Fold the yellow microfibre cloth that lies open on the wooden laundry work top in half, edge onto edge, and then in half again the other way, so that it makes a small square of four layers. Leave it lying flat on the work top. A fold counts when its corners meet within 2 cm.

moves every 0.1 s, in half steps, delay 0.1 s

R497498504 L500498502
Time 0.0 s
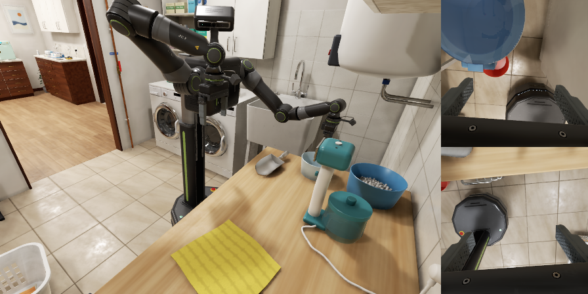C528 R497571436500600500441500419110e428491444 L646632510500600500442500419110e596603557

R497494504 L500494502
R497480504e508476503 L499480504e500480498
R497462504e506460501 L499464504e502462498
R495450503e506450503 L499452504e502452498
R495448503e505450505 L497448504e503452496
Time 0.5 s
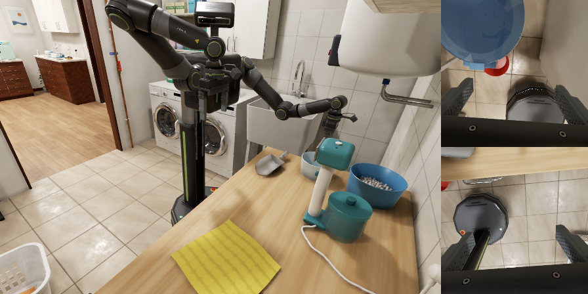C528 R497565436500600500441500419110e427487444 L646626510500600500442500419110e596599557

R498454502e507450505 L498452502e503454496
R498460502e510452504 L500460502e502456498
R497460504e508452503 L500462502e500458498
R497466504e510454500 L499468504e500460500
R497482504e511466498 L499484504e498472500
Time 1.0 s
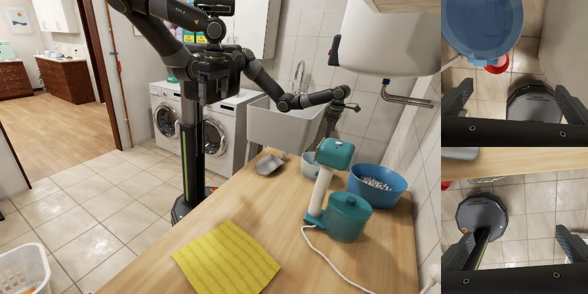C528 R497553436500600500441500419110e427474444 L646614510500600500442500419110e596585557

hold
hold
hold
hold
hold
R498498502
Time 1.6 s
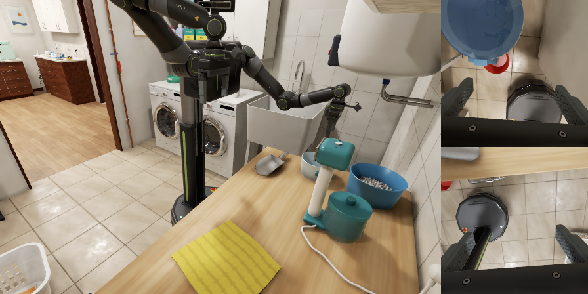C528 R497552436500600500441500419110e428472444 L646613510500600500442500419110e596584557

R501494492496500497500
R508490475493500493500
R515484458492502486500
R518480442489504484500
R519476426485506481500
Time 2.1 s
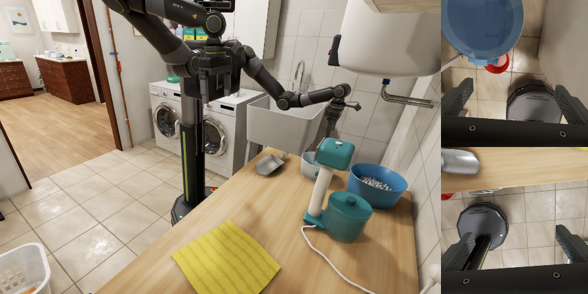C528 R500550428507600495441501419110e425476442 L646614510500600500442500419110e596584557

R519472412483508479500
R519470400482510477500
R513470389482514475500
R507474377482520475500
R496482369482524475500e497582459
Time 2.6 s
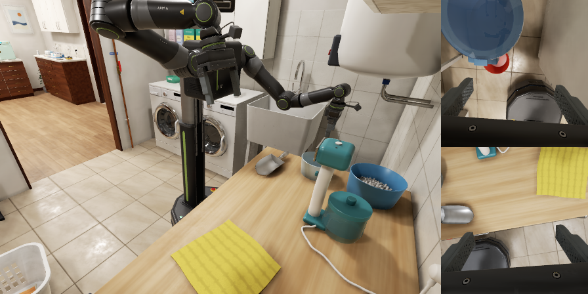C528 R506542396529593477431503427110e419497430 L646613510500600500442500419110e596584557

R486492368484528477500e502602454
R478508368489532480500e512608455
R474528372493536483500
R472550381496538487500
R472570394501538492500
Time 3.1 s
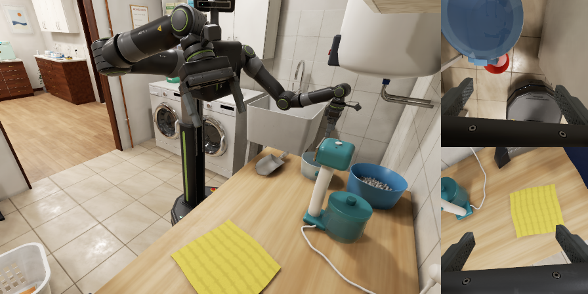C528 R501547360534585460414512451110e423525419 L646613510500600500442500419110e596584557

R477588409507536495500 L499498504
R486604429512534500500
R495614448515532505500
R504618468517528509500
R513618486518524511500
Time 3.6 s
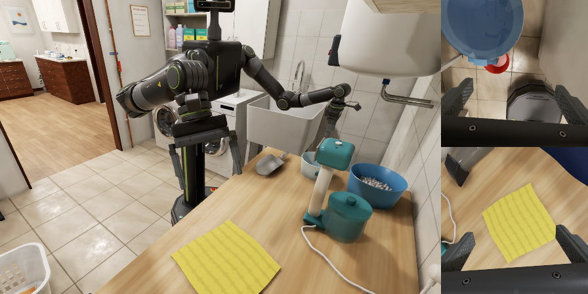C528 R498573341523590462404516479110e437547414 L646613510500600500442500419110e596584557

R518614501518520511500
R522604514518516513500
R523590522516512513500
R524576526514508513500
R522560526512506512500
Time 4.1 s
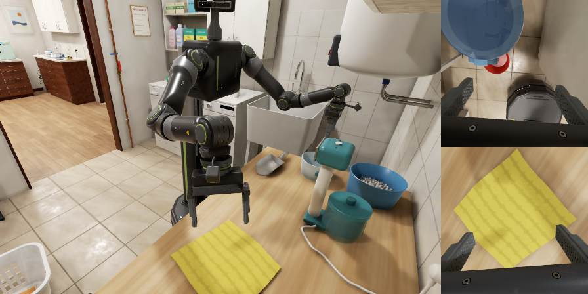C528 R505605343506597477400505496110e460567415 L646613510500600500442500419110e596585557

R516544523510504510500
R511528518507502505500
R504514513
hold
hold
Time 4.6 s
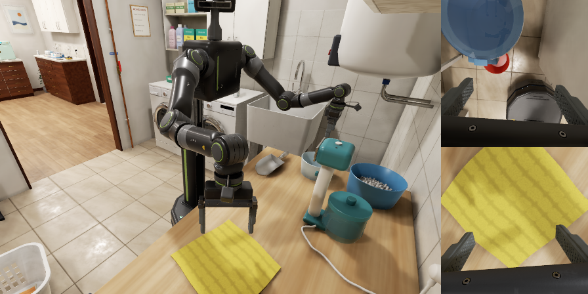C528 R507612347501599483400500498110e466570417 L646613510500600500442500419110e596585557

hold
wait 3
R499496506
R499494506
R499494506
hold
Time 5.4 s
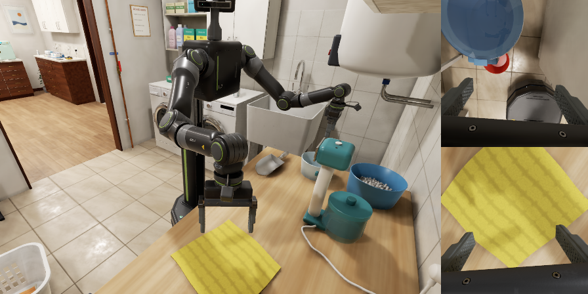C528 R507612347501598483400500498110e465570417 L646613510500600500442500419110e596585557

hold
R491528503500500502482
R486556502500500502470
R484562501
R487554502
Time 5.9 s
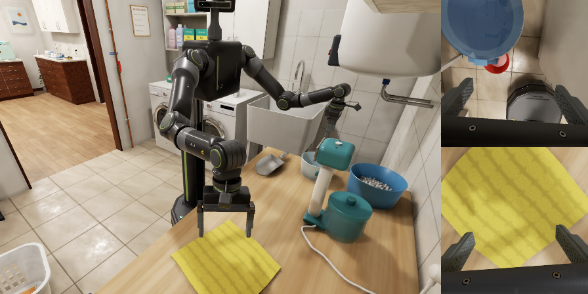C528 R506618347500599483400499499110e465572418 L646613510500600500442500419110e596585557

R493546503
R497536504
R499518504
hold
hold
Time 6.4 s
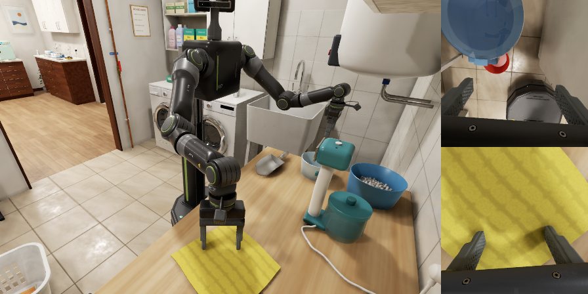C528 R504628347500598482400500498080e466575419 L646613510500600500442500419110e596584557

hold
R502514525502490500500
R504514545502480500500
R505512562502474500500
R504512568502470500500
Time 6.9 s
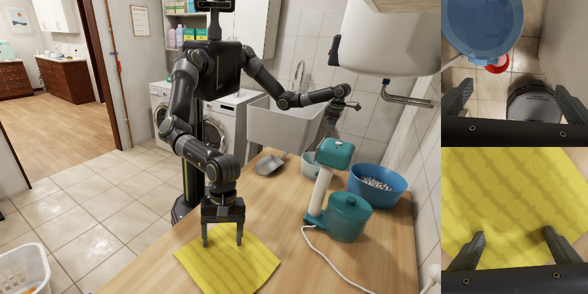C528 R505628350502598482400500491080e462577421 L646613510500600500442500419110e596584557

R506510570502468500500
R506510570504468501500
R506508570504468501500
R506508568504470501500
R505506564502472502500
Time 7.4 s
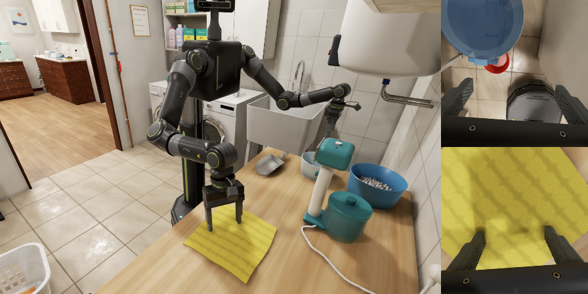C528 R507628369507598483408500460080e449584427 L646613510500600500442500419110e596584557

R505502556502476500500
R504480533502484500500
R507458509502496500497
R513456496504512501500
R519470493506524503496
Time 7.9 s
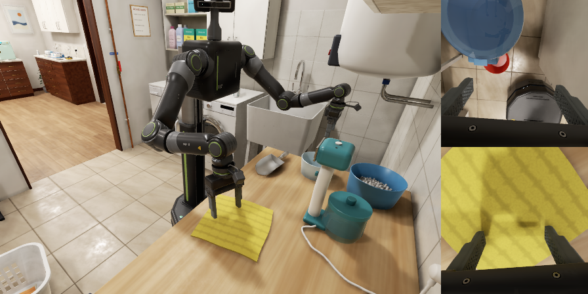C528 R509622376509598485414500449080e447583427 L646613510500600500442500419110e596584557

R526480492506530503500
R530484489506534503500
R531484485506536503500
R531484483506536501496
R533484485506534501500
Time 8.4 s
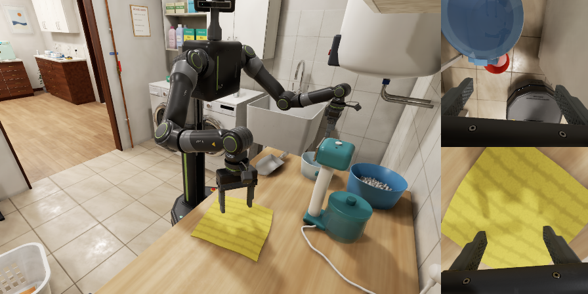C528 R516618373503599489403500474076e460582424 L646613510500600500442500419110e596584557

R533482485506534503500
R533482485506534503500
R533484485506534503496
R533484485506536501500
R533482487506536501500
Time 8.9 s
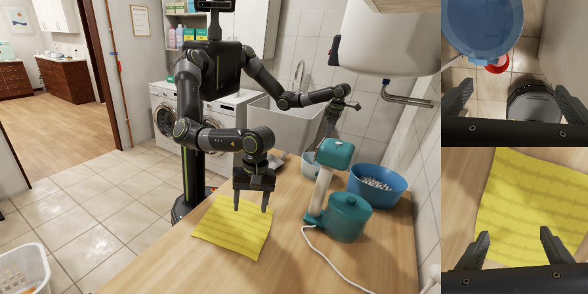C528 R526614368498600496400498507068e477577421 L646613510500600500442500419110e596585557

R530484489506532503500
R528486491506528503500
R515490495502516500500
R504494501500504500497
R497496504498500500497
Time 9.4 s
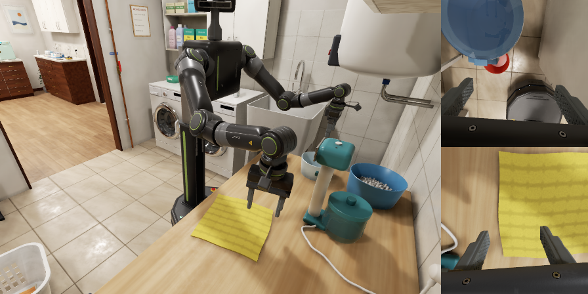C528 R534611364496600502406495534068e490569420 L647614510500600500442500419110e596585557

R497496504498500500497
hold
R499498504
hold
hold
hold
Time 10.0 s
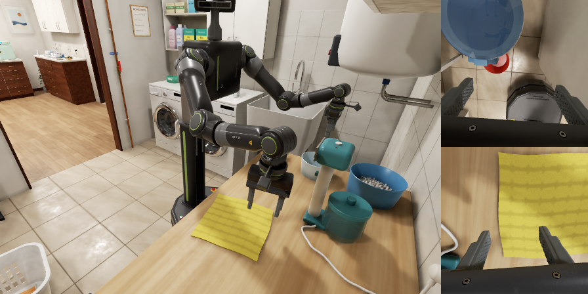C528 R533611364496600501406496534065e489569420 L646613510500600500442500419110e596585557

R498528500500504500500
R496558497500510500500
R494564497500510500500
R496554497500508500500
R498546502
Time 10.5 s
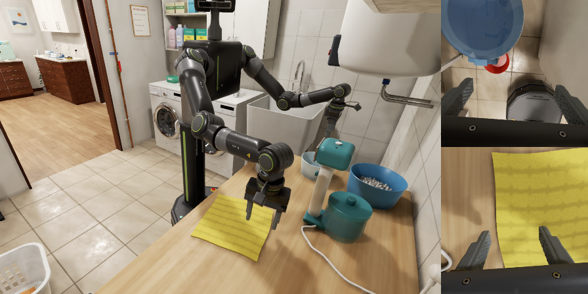C528 R533624362496600502409495540065e492571421 L646613510500600500442500419110e596585557

R497534504
R497518504
hold
R497506504500500500490
hold
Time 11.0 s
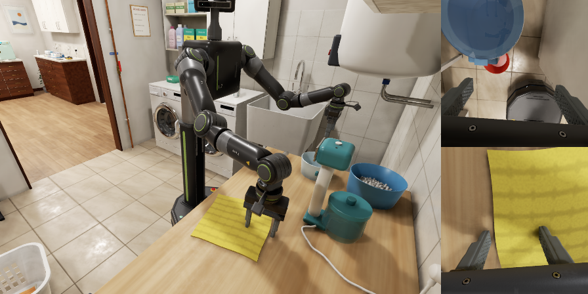C528 R533628362496600502409495540065e493571422 L646613510500600500442500419110e596584557

hold
hold
hold
hold
R497506504500500498490
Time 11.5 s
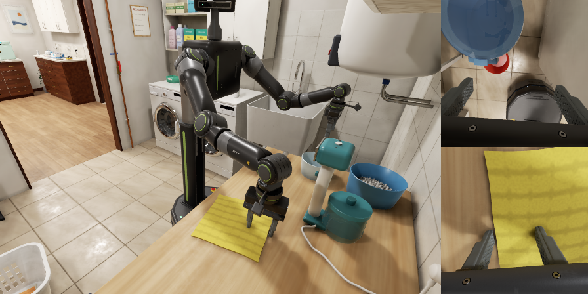C528 R533629362495600502409495540055e493571422 L646613510500600500442500419110e596584557

hold
R499506504498500498497
hold
hold
hold
R499508504500500498490
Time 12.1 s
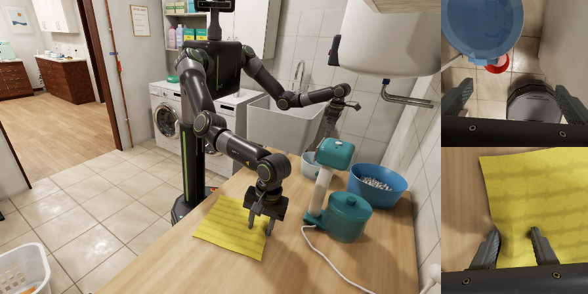C528 R533628362496600502409495540043e493571422 L646613510500600500442500419110e596584557

hold
R501508504500500498497
hold
R501508504498500498490
hold
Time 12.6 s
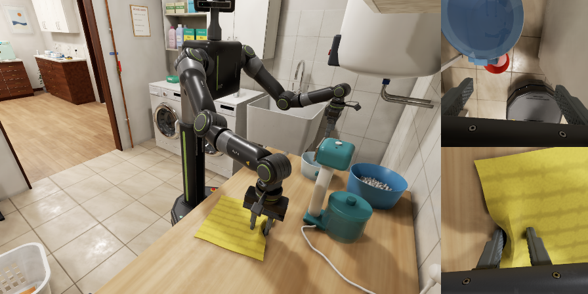C528 R533628362495600502409495541024e493571422 L646613510500600500442500419110e596584557

R499508504500500498500
hold
R499508504500500498490
hold
R499508504500500498497
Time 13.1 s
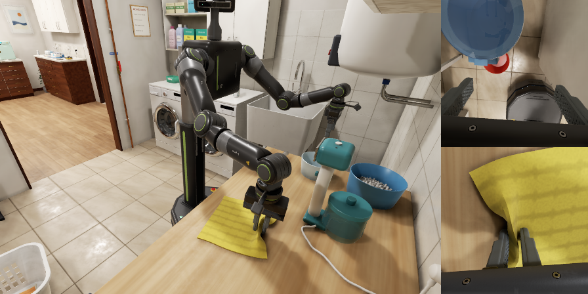C528 R533628362496600502409495541012e493571422 L646613510500600500442500419110e596584557

hold
R499508504500500500495
R499510504500500500495
R499508506
hold
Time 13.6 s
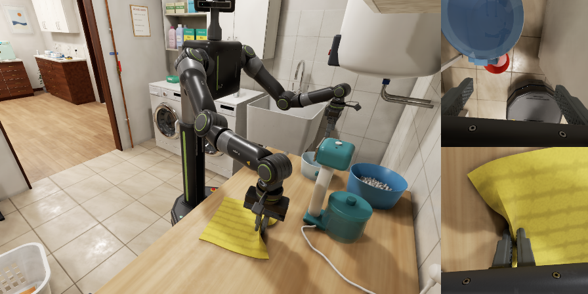C528 R533628362495600502409495541005e493570422 L646613510500600500442500419110e596584557

hold
R499510506500500498490
hold
hold
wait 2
R493498507496500489500
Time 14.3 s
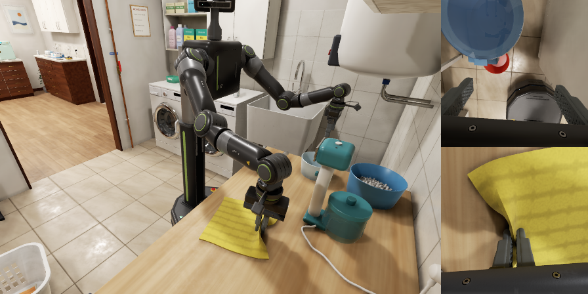C528 R533628362496600502409495541005e493571422 L646613510500600500442500419110e596584557

R488486510492498478500
R480474511489498472500
R477464514487498467500
R477462516486498465500
R477466516486498465500
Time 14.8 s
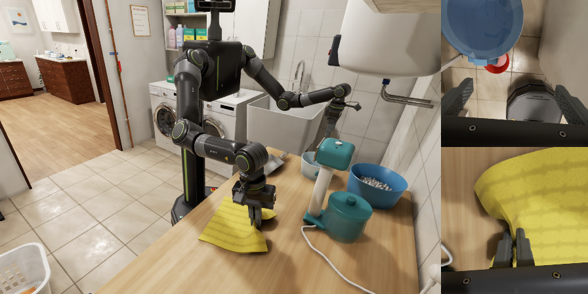C528 R529623364518598492410520538004e474580423 L646613510500600500442500419110e596585557

R475472516486498465500
R475478518486500465500
R472482520487500467500
R470486519487498467500
R466494520486498465500
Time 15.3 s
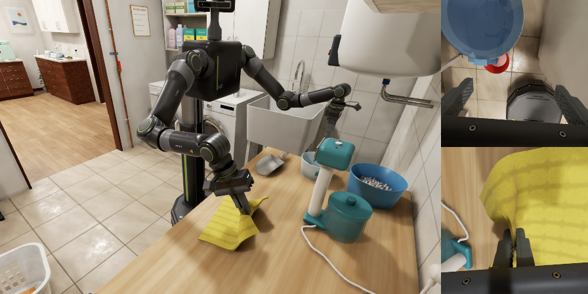C528 R522617368547586480421551533004e443580426 L646613510500600500442500419110e596584557

R461502524486500465500
R463508524486500465500
R466516522485500467500
R468524519489500472500
R473528518490500476500
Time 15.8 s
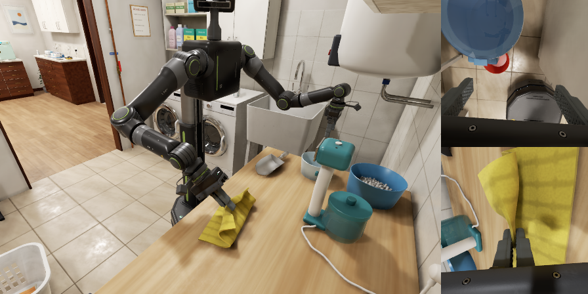C528 R511621374572563470442578524004e416575437 L646613510500600500442500419110e596584557

R482520509
R493506503497500495500
hold
hold
hold
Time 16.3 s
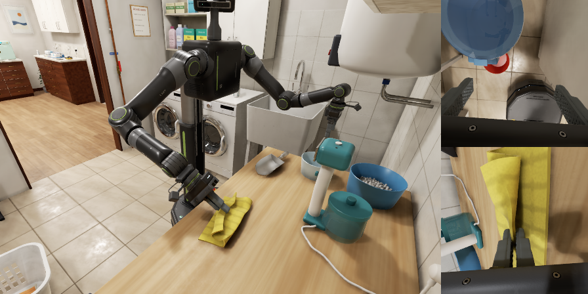C528 R509624375576557469447582522004e414576440 L646613510500600500442500419110e596584557

R499496504
R499494504500500500526
R499490504
R499486504
R500488502
R497492504
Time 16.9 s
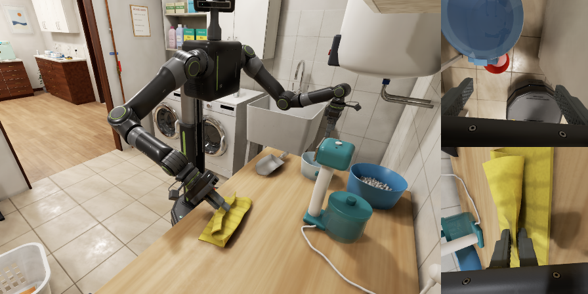C528 R509622375575558469447582522017e413575439 L646613510500600500442500419110e596584557

R482482511
R464470518
R461466512497496504500
R471472503497488508503
R486482498496480511500
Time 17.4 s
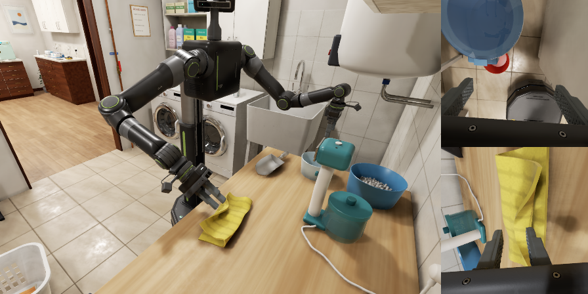C528 R502616377575559470445581520030e406561437 L646613510500600500442500419110e596584557

R494492497493474515506
R499494496493472517500
R499494496493472517509
R497494495493472517500
R497494491493472517511
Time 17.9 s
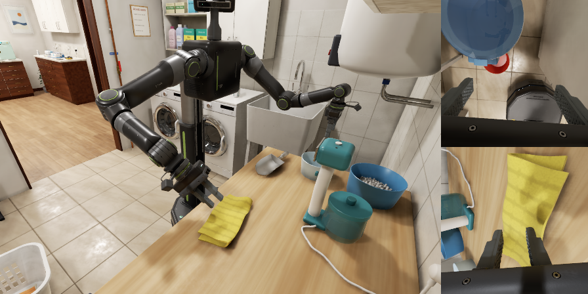C528 R501615375572567483432573502030e410559433 L646613510500600500442500419110e596584557

R500494490493472517500
R500494490493472517510
R498494489493472517500
R498494489491472517503
R498494489491472519500
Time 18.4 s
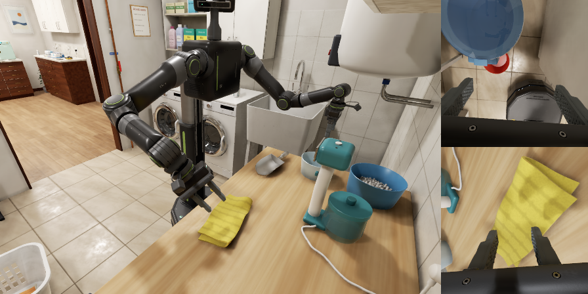C528 R501614372563578497424561478044e418562428 L646613510500600500442500419110e596584557

R498494489493472519500
R498492489493472517500
R498494489493472517505
R498494489493472517500
R498492487493472517503
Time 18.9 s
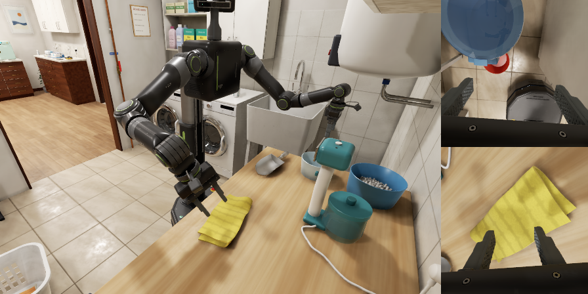C528 R501612367547588507425544451052e432566422 L646613510500600500442500419110e596584557

R498492487493472519500
R498492487491472519500
R498494489491472517500
R496492489493472517505
R496492487493472517500
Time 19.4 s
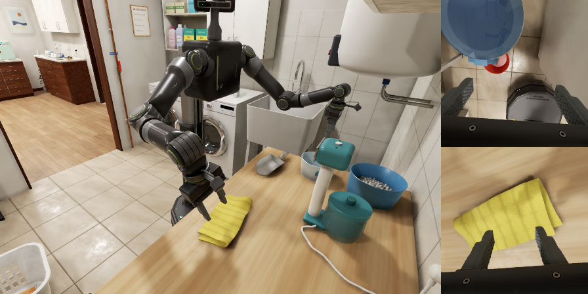C528 R500611363529595511436528429060e445567418 L646613510500600500442500419110e596584557

R496492485493472517503
R496494487493472519500
R496492487491472519500
R498492487491474517500
R498492487493476515500
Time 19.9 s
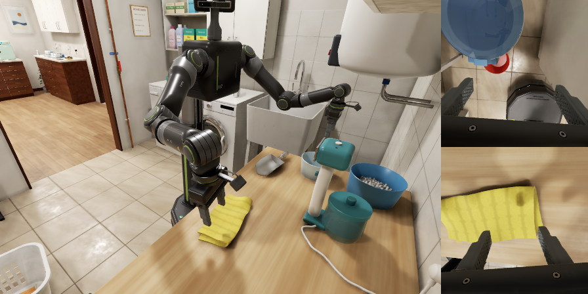C528 R500610359511599511452515413063e455566416 L646613510500600500442500419110e596584557

R497494495496486510500
R498496502497496504503
hold
hold
hold
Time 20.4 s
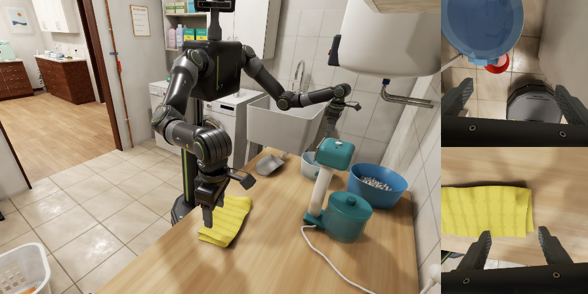C528 R499609357503600508461509408066e460566415 L646613510500600500442500419110e596585557

hold
hold
hold
R505500519490500500500
R512504535480500501500
R514506549474500499500
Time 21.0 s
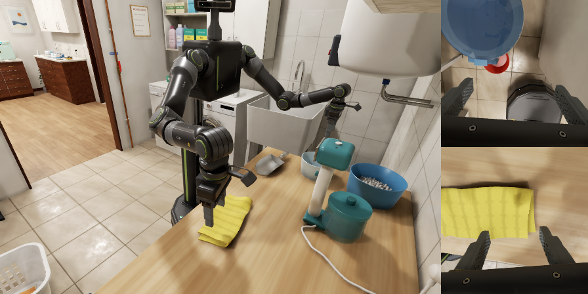C528 R501610360503600500461501408066e455569417 L646613510500600500442500419110e596585557

R519506556469500501500
R520508558467500500500
R522510559469500501500
R522512561470502507500
R520512560471502513500
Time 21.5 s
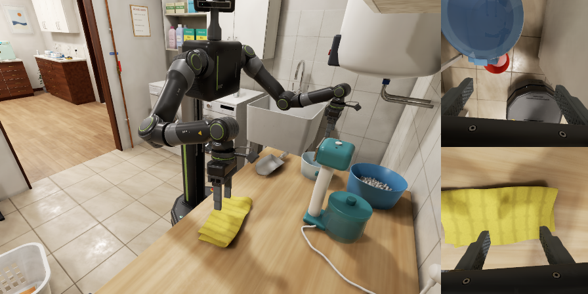C528 R506613375500596471461473412066e446582427 L646613510500600500442500419110e596584557

R520514560473500516500
R518516562473500516500
R517512556476502512500
R511508544480502511500
R506504525
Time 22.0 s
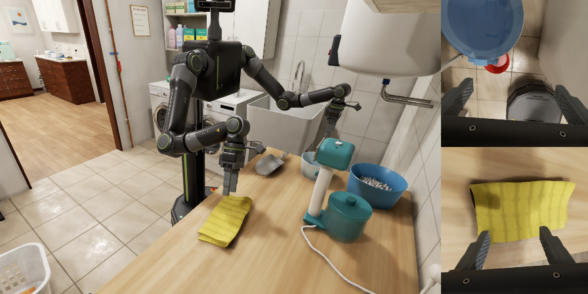C528 R511617389489586451465450421066e455599440 L646613510500600500442500419110e596584557

hold
hold
hold
hold
hold
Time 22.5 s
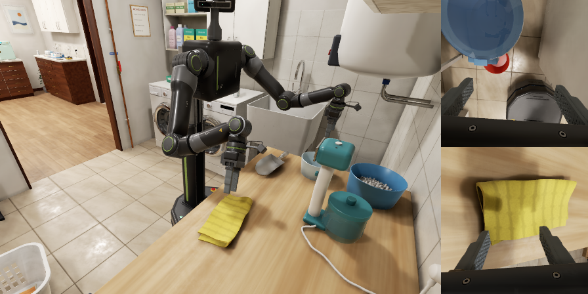C528 R512617391487585449466448422066e458603445 L646613510500600500442500419110e596584557

R496512501
R492524501
R493528503
R497522504
R495512503
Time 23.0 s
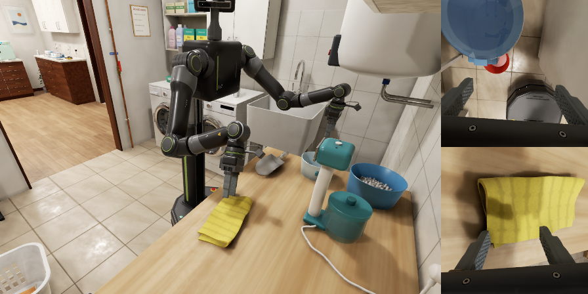C528 R511623391487585449466448422066e456605448 L646613510500600500442500419110e596584557

R491502505
R487502506500500502500
R485502505
R485500505
R485500505
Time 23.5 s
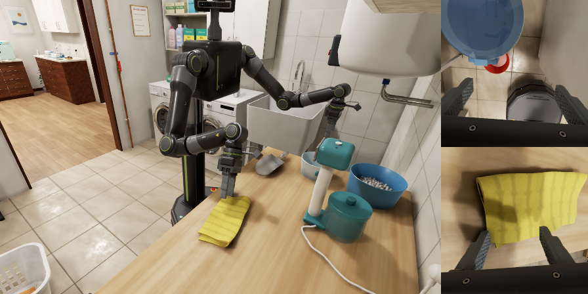C528 R509623392487585448466447422066e454605448 L646613510500600500442500419110e596584557

hold
hold
hold
R496486499
R492476497502500500507
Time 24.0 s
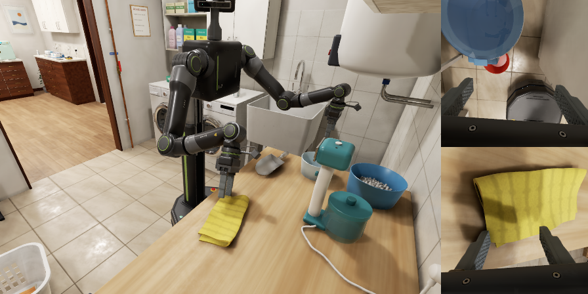C528 R507623392487585449466447422066e453604448 L646613510500600500442500419110e596584557

R491482494511496498500
R491494494521492496514
R489502492527490497500
R488504490529488497521
R486504489529488495500
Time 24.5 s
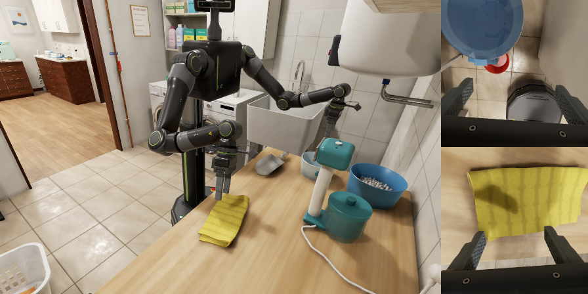C528 R505621390491592463470462412086e447596439 L646613510500600500442500419110e596584557

R486504489529490495507
R486502489529490495500
R486502489527490497505
R485502491525490496500
R489500494521492496500
